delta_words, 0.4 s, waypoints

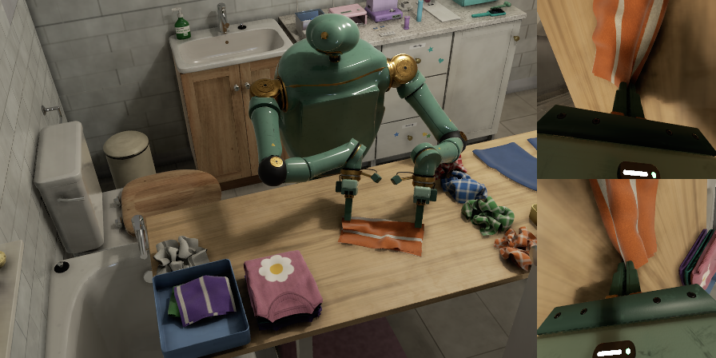R 170 1218 1335, -13 80 -59, -16 -60 -78, 3. L 384 1212 1279, -13 86 -50, 22 52 83, 3. Base. Camera 1243, -4 62 79, 100 7 0

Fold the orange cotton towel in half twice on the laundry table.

R up 1 tipaway 0 open 2 L near 2 open 2 B500500500
